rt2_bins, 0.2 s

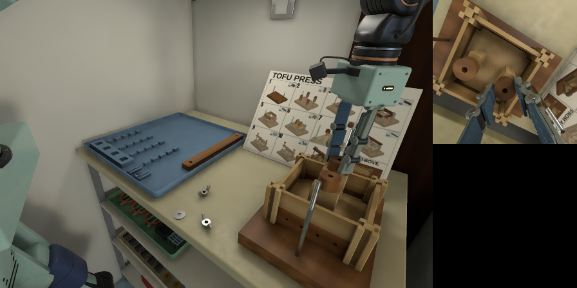R 639 -185 161, 0 1 -100, 41 91 1, 35. Base. Camera 232 -384 382, 45 77 -46, 87 -49 2

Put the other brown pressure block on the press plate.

0 128 128 127 128 128 128 214 128 128 128
